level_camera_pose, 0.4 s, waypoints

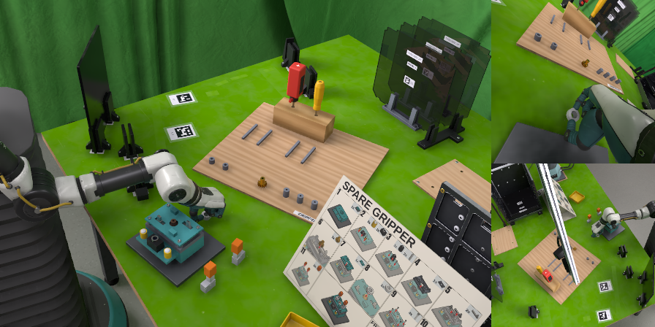R -72 1076 1006, 0 100 0, 79 0 61, 11, tips 17 29 107, 18 64 108, 6 45 62, -11 43 56, -22 42 51. Base. Camera 1088, 2 66 75, 100 -3 0
R482769501500600500579500561011t500500500i500500500m500500500r500500500l500500500 B500500500

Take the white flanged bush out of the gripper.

R482770502500600500579500561000t500509496i502489495l501500500
